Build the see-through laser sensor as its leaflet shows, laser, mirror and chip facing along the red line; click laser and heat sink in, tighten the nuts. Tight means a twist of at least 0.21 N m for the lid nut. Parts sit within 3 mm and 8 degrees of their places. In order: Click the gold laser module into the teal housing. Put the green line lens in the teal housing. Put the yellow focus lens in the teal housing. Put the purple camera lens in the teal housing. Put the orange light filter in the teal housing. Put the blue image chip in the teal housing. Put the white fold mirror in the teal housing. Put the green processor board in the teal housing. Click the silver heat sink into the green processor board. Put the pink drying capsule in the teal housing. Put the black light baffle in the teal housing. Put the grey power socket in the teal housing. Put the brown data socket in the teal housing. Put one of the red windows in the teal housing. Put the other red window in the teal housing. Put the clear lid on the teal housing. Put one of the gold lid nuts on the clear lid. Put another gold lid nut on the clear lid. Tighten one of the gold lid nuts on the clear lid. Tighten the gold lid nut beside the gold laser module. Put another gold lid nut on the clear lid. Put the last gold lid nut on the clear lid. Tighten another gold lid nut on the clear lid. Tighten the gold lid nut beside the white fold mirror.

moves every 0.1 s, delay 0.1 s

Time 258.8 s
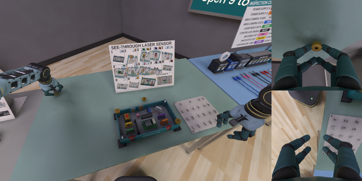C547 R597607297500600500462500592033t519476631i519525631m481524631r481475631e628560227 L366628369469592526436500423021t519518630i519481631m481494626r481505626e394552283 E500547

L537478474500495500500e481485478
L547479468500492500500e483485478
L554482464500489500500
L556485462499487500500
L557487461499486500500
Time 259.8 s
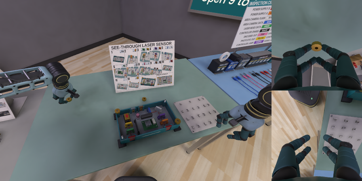C547 R597607297500600500462500592033t519476631i519525631m481524631r481475631e628560227 L404616344463591517460501408021t519518630i519481631m481494626r481505626e385543273 E500547

L558491460499482499500
L557492460498482499500
L557492461499482500500e522492523
L557493460499482500500e524492524
L558492460499482499500e529488525
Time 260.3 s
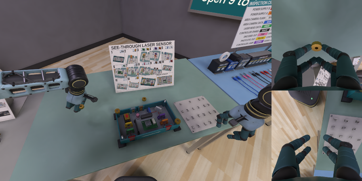C547 R597607297500600500462500592033t519476631i519525631m481524631r481475631e628560227 L428612328461592507484501401021t519518630i519481631m481494626r481505626e391540279 E500547

L558493460499482499500e533489526
L557493460499483499500e536492526
L557494460499484499500e537494525
L557495460499485499500e539497524
L557496460499486499500e542498523
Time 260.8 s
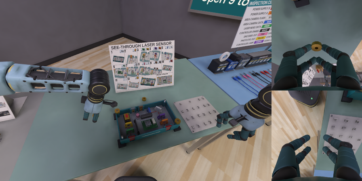C547 R597607297500600500462500592033t519476631i519525631m481524631r481475631e627560227 L451609313461592498508501400021t519518630i519481631m481494626r481505626e404536290 E500547

L557498460499487499500e546501522
L553499463499489499500e545502519
L548502466499492499500e542504516
L538506472e536506512
L529511478500498499500e529507509
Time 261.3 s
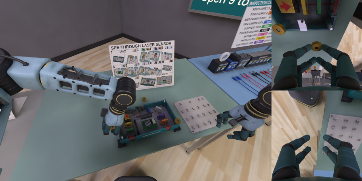C547 R597607297500600500462500592033t519476631i519525631m481524631r481475631e627560227 L473609298462592491525501403021t519518630i519481631m481494626r481505626e421536298 E500547

L519512485500499499500
hold
hold
hold
hold
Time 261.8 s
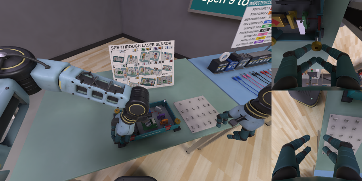C547 R596607297500600500462500592033t519476631i519525631m481524631r481475631e627560227 L482612292462592490527501404021t519518630i519481631m481494626r481505626e429538301 E500547

hold
hold
hold
L498500499
hold
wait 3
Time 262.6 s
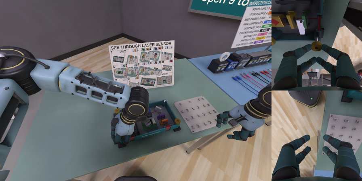C547 R597607297500600500462500592033t519476631i519525631m481524631r481475631e627560227 L481612292463592490527500404021t519518630i519481631m481494626r481505626e429538301 E500547

L499502499
L499504498501500500500
L499507498
L499508499
L499506499
hold
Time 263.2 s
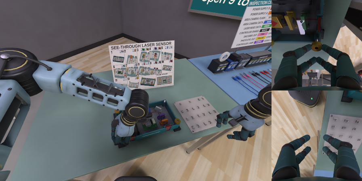C547 R597607297500600500462500592033t519476631i519525631m481524631r481475631e627560227 L481615292462592491527501404021t519518630i519481631m481494626r481505626e430539301 E500547

hold
hold
R490491506500497500500t500496500i500504500m500504500r500497500 L499501499
R479483513500491500500 L499503499
R463480524500479499500r500497500 L499505499t500486495i500526488
R451484531500466499500
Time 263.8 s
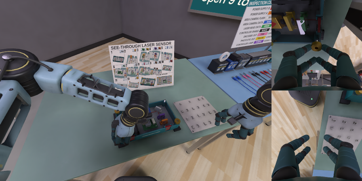C547 R594605299500600500459500591038t519473631i519527631m481527631r481474631e628558230 L481615292462592491527501404021t519518630i519481631m481494626r481505626e430540301 E500547

R443490537501454499500 L499503499
R439495539501445500500 L499501499t500489496i500520492m500508496r500492496
R438498539502439500500e475462569 L499500499t500496499i500507498m500503499r500497499
R437501539503435500500 L499499499t500501500i500499500m500499500r500501500
R439503539503433501500 Lt500503500i500497500m500497500r500503500
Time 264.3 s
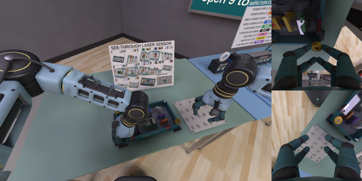C547 R573601313501600500413501550040t519472631i519528631m481528631r481472631e624543257 L482616292462592491527501404022t519519630i519481631m481493626r481505626e430540301 E500547

R440504538503432501500 L499498499t500505500i500495500m500495500r500505500
R442506538503431502500e460491551 L499488499
R442507537503431502500e457495548 L497477499t500501500i500498500m500493502r500508502
R442509537503432502500e455501545 L488470499500496499500t500500501m500491503r500510503
R441510537503432503500e451506543 L475471500500489498500m500490503r500511503
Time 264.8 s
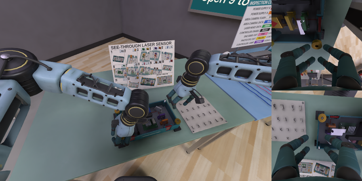C548 R549603329499600503409500458040t519472631i519528631m481528631r481472631e608535280 L481613292463592491527501404032t519524630i519475631m481488627r481511627e429538300 E500547

R440513538502433503500 L457475503501477495500t500501500m500492502r500509502
R439516539502434503500 L442480504502465493500t500501500m500494502r500506502
R440521539502438503500 L431485504505453492500
R442526537502444503500 L426489503507445492500r500502501e408507432
R452532531502455503500 L424492502509439493500e415515418
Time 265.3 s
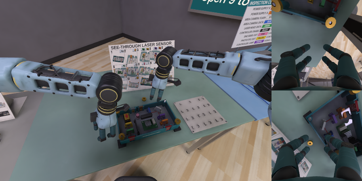C548 R527608343494600500472499404040t519472631i519528631m481528631r481472631e586540296 L468604293472595484551500414032t519524631i519476631m481477630r481523630e405535290 E500547

R463536523502466502500 L425494501511436494500e427524408
R477537515502479501500 L426496501512435496500
R488533508 L427498501513435498500
R496523504 L427501501512438501500
L429504501511443503500
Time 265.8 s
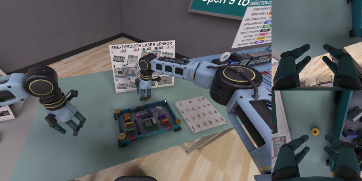C548 R511622354493600496527499404040t519472631i519528631m481528631r481472631e568551302 L435601295500599487600499492032t519524631i519475631m481476631r481524631e377545253 E500547

L434507501509452504500
L443510501506462505500
L455513501504476504500
L468516501502487503500
L481512500
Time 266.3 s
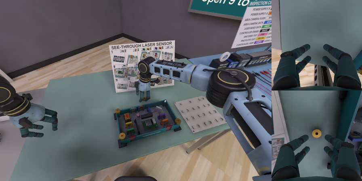C547 R510625355492600498527500404040t519472631i519528631m481528631r481472631e567553303 L410604296502600499584499554032t519524631i519476631m481476631r481524631e374557228 E500547

L491507499
hold
L500500499
hold
hold
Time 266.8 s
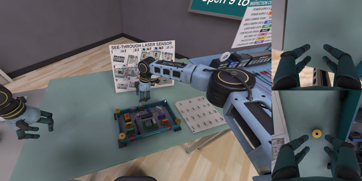C547 R510625355492600498527500404040t519472631i519528631m481528631r481472631e567553303 L405607296500600500582499558032t519524631i519476631m481476631r481524631e374558225 E500547

R501500499
hold
R503500499 L503499499
hold
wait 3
R500503500500510501500e498497500
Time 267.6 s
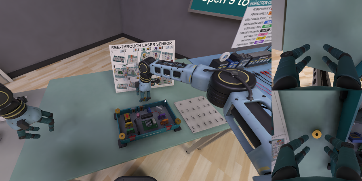C547 R511625355492600498527500404040t519472631i519528631m481528631r481472631e567553303 L405607296500600500582500558032t519524631i519476631m481476631r481524631e374558226 E500547

R499506501500518501500 Le500502501
R500510501500518501500
R500513500500511500500t500506500i500494500m500495500r500505500
R501513499t500510500
R501511499t500505500i500494500m500495500r500505500
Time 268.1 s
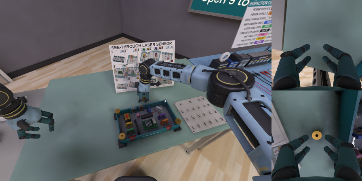C547 R510628356491600499511500401038t519473631i519527631m481527631r481473631e566554303 L405607296500600500582500558032t519524631i519476631m481476631r481524631e374558226 E500547

R501506499t500505500i500494500m500495500r500505500
Rm500495500r500505500
Rt500505499i500493498m500493498r500507498
Rt500510497i500484494m500485495r500514495
Rt500514494i500478491m500481492r500519492
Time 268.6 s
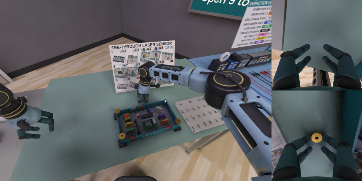C547 R510631356492600499510500400024t519480631i519521631m481519631r481481631e566555303 L405607296500600500582500558032t519524631i519476631m481476631r481524631e374558226 E500547

R501499499t500515494i500478491m500484493r500516493
R501496499t500515494i500476490m500489495r500511495
R501492499i500475489m500492496
R501492499
Rt500515494
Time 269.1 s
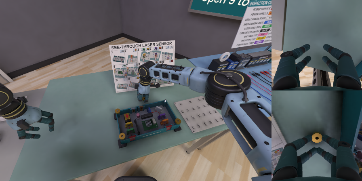C547 R510631356492600499510500400021t519482630i519519631m481506626r481494626e566555303 L405607296500600500582500558032t519524631i519476631m481476631r481524631e374558226 E500547

hold
hold
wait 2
R504485497500498500500 L513491498500503500500t500502500i500498500m500498500r500502500
R510471494500495500500 L526484497499508500500
R522458489501489500500 L545482495499517500500
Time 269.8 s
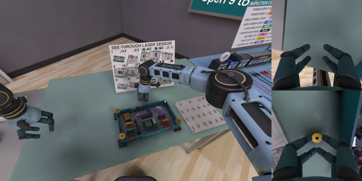C547 R510629356492600499510500401021t519482630i519519631m481506626r481494626e566554303 L406607296500600500582500557033t519525631i519475631m481476631r481524631e374558226 E500547

R535454483500484500500 L559485494498526500500
R547458477500479500500e549475487 L569491493498534499500
R554465474499477500500e553478481 L574495493498540499500
R555478473499479500500 L575499492497544499500
R550490475499483500500 L575502492497546499500e523464574
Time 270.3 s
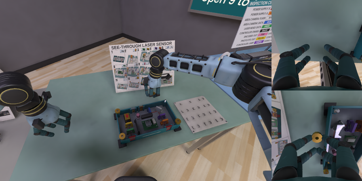C547 R524612350492600499531501405021t519482630i519519631m481506626r481494626e583544299 L428601295500600498597501525036t519526631i519474631m481474631r481526631e374550242 E500547

R540504480499488499500 L575504492496547499500
R528512486 L575506492496547499500
R516512492499496499500 L575508492497545499500
R508507496 L573511492497541499500
R503502498499499500500 L567513492498535499500e564490559
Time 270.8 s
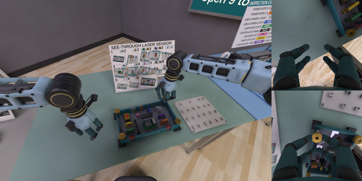C547 R538612343493600497546501411021t519482630i519519631m481506626r481494626e597544292 L455602292496600494594502467036t519526631i519474631m481474631r481526631e388537274 E500547

R501500498 L559515492498527499500e560497547
L545517493499517499500e547501533
L532519495500509499500
L518514497
hold
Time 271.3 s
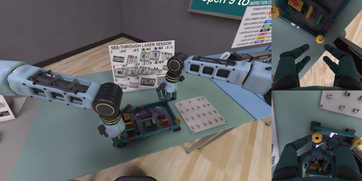C548 R539614342493600496547500412021t519482630i519519631m481506626r481494626e597544291 L479609290493600493573501432036t519526631i519474631m481474631r481526631e410535293 E500547

L503503499
hold
L500500499500500499500
hold
hold
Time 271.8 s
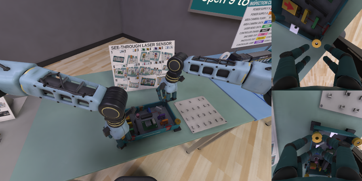C548 R539614342493600496547500412021t519482630i519519631m481506626r481494626e597544291 L483612289494600494572500430036t519526631i519474631m481474631r481526631e413536294 E500547

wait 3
R499499499 L499500499
hold
hold
R498501499 L499506499
R498504499 L499512499
R498506499 L499515499500501500500
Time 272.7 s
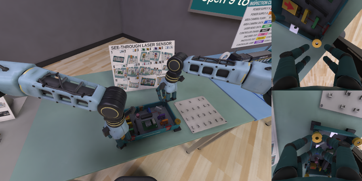C548 R539614342493600496547500412021t519482630i519519631m481506626r481494626e597544292 L482612289494600494572500430036t519526631i519474631m481474631r481526631e412536294 E500547

R499507499 L499513499
R500505499
hold
hold
L500500499
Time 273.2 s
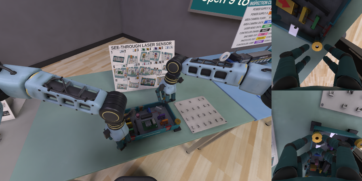C548 R539616342493600496547500412021t519482630i519519631m481506626r481494626e596545292 L482617289494600494571500430036t519526631i519474631m481474631r481526631e413539295 E500547

hold
hold
R499501499
R499503499t500513495i500477490m500493497r500507497
R499504499
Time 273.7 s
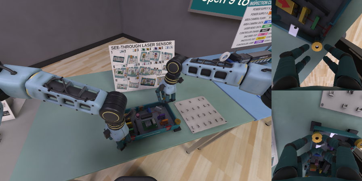C548 R539616342493600496547500412021t519482630i519519631m481506626r481494626e596546292 L482617289494600494571500430036t519526631i519474631m481474631r481526631e413539295 E500547

R500504499
Rm500494497r500506497
Lt500495500i500504500m500505500r500495500
L499501499
R499500498i500478490 L500501500t500495500i500504500m500505500r500495500
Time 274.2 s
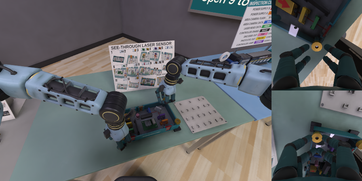C548 R539618342493600496547500412021t519482630i519519631m481506626r481494626e596546292 L482617289494600494571500429035t519525631i519474631m481475631r481525631e413539295 E500547

Lt500496500i500504500m500504500r500496500
Rr500505497 Li500504500
L500500499t500497499i500503499m500503499r500496499
R499500499500504501500 L499500499501504500500t500493497i500509497m500510496r500490496
R498500502500524500500 L497500502500524500500t500488495i500517493m500518493r500482493
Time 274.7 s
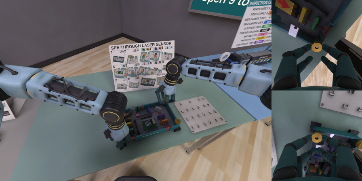C548 R539618342493600496547500412021t519482630i519519630m481506626r481494626e596546292 L482617290494600494571500429024t519520631i519479631m481481631r481519631e413539295 E500547

R497500506500548500500e499497501 L496500505500548500500t500486495i500521492m500519492r500482492e501498500
R498500508500566500500e498495501 L495500508500566500500t500485495i500521492m500514494r500486494e502499500
R499500510500575500500e498494501 L497499510500574500500i500521492m500509496r500491496e501497500
R502500509500577500500e497494501 L499499511500576500500e501499500
R504500509500578500500e497495501 L501500511500577500500e500499500
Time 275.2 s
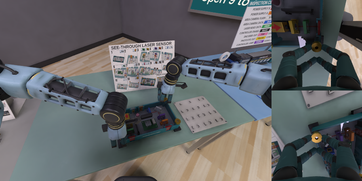C548 R538618345492600501487500401021t519481630i519519630m481506626r481494626e596545292 L481617292492600499516500401021t519518630i519481630m481494626r481506626e413538295 E500547

R506500507500577500500e497495501 L504500510500577500500e500499500
R508500506501577500500t500514495i500480492m500495497e497495501 L506500509500577500500e500499500
R509500503501577500500e497494501 L508500507500577500500e500499500
R510500501500578500500e496494501 L509500505500578500500e499499500
R510500499500578500500e496495502 L510500502500578500500e499501500
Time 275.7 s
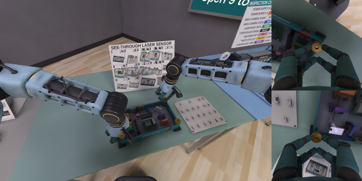C547 R541618348497600508406500467021t518481630i519518630m481506626r481494626e596542292 L483617296495600506420500440021t519519630i519481630m481494626r481506626e414538295 E500547

R510500496500578500500e496496502 L511500500500578499500e499499499
R509500494500578500500e496497502 L511500497500577499500
R508500491500578500500e497497501 L510500495500577499500
R506500490500578500500e495495502 L509499493501577500500
R504500489500577500500 L508499491501577500500
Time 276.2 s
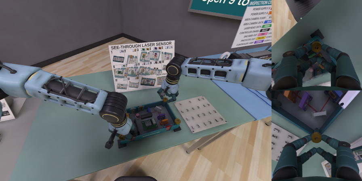C548 R546618347506600506428500569021t518481630i519518630m481506626r481494626e595540292 L488617297504600507411500545021t519519630i519481630m481494626r481506626e413537295 E500547

R501500488500577500500 L506500489500577500500
R499500487500577500500e496497502 L503500488500577500500
R497500487500578500500e496497502 L501500488500578500500
R494500488500578500500e496497502 L498500488500578499500
R492500489499578500500e496498502 L495500488500578499500
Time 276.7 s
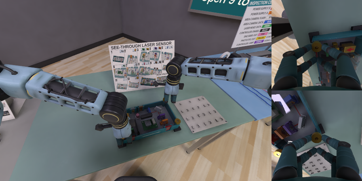C548 R547618343508600498528500596021t518481630i519519630m481506626r481494626e594538292 L490617293508600500499500600021t519518630i519481630m481494626r481506626e413539295 E500547

R490500491499577500500e496498502 L493500489500577500500
R489500494499577500500e495496502 L491500491500577500500
R488500496500573500500t500510497i500484494m500496498r500504498 L491500493500573500500t500489496i500516494m500506497r500493497
R491500497500553500500t500503499i500494498m500499499r500501499 L492499495500553500500t500496499i500506498m500502499r500498499
R495499498500526500500t500499500i500501500m500501500r500499500 L496499498500526500500t500501500i500499500m500499500r500501500
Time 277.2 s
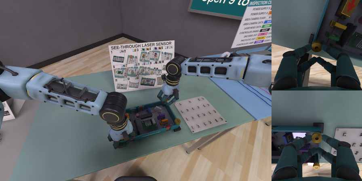C547 R543618340501600492598500519021t518482630i519519630m481506626r481494626e593537293 L488617289504600493588500547021t519518630i519481630m481494626r481506626e412540295 E500547

R501498499500487500500t500496500i500502500m500503500r500497500 L501499500500487500500t500503500i500497500m500497500r500503500
R506497500500455500500t500495500i500503500m500504500r500496500 L505499502500455500500t500505500i500495500m500495500r500505500e502499500
R509497502500434500500 L507500504500434500500e501495499
R509498504500426500500t500499500i500502500e500504501 L508500506500426500500t500501500i500499500m500492502r500508502
R509499506500424500500t500501500e500505501 L506500508500424500500t499500500m500490503r500510503
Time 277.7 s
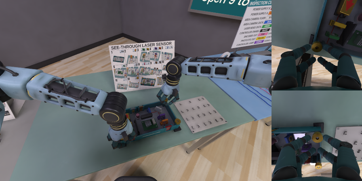C548 R544617340502600492594500534030t518477630i519524631m481510626r481490626e594537292 L488617289505600493580500560031t519524631i519476630m481490627r481510627e413540295 E500547

R507499507500424500500t500500501i500499500m500508503r500492503e500503501 L505499510500424500500i500500501m500490503r500510503
R505500509500423500500t500499501i500500501m500511504r500490504e499502501 L502500511500423500500t500501500m500492502r500508502
R503500509500423499500m500511504r500489504 L499500510500423500500m500495502r500505502
R500499510501423499500i500501500 L497500510500423500500m500496501r500503501
R498499510501423500500t500499500m500504502r500495502 L494499509501423500500r500502501
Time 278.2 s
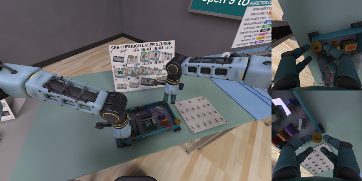C548 R547617343508600498514500599031t518476631i519524631m481520629r481481629e594538292 L490617294508600501484500599032t519524631i519476631m481478630r481522630e413537295 E500547

R495499509500423500500m500503501e501504500 L493499507501423500500
R494500508500423500500e500504501 L491499505501423500500
R491499506500423500500e500505501 L490500503500423500500r500501500
R490499505500424500500e502507500 L488500502500423500500
R489499502501424500500e501507501 L489500499500423500500
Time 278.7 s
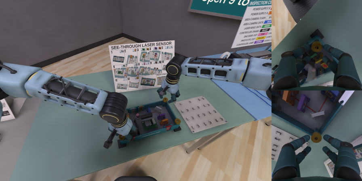C548 R546617347506600506425500566033t518475631i519525631m481524631r481476631e595540292 L487617297503600508409500542033t519525631i519476631m481476631r481524631e413537295 E500547

R489500500501424500500e501504500 L489500497500423500500
R489500497500423500500 L490500494501424500500
R489499495500423500500 L491499492501424500500e500500500
R491499493500423500500 L492499490501424500500e500501500
R492499491500423501500 L494499489500423500500e500501500
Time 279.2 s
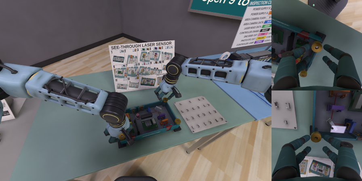C548 R541617348497600507411500455033t518475631i519525631m481524631r481476631e596542292 L483617296494600506428500431033t519525631i519476631m481475631r481525631e414538295 E500547

R494500489500423500500 L497500488500423500500e499503501
R496499489501423500500 L499500488500423500500e500501500
R498499488501423500500 L502500489500423500500
R500500488500427501500e501507500 L503500489500427500500
R501499491500448500500e499503501 L503499492500447500500
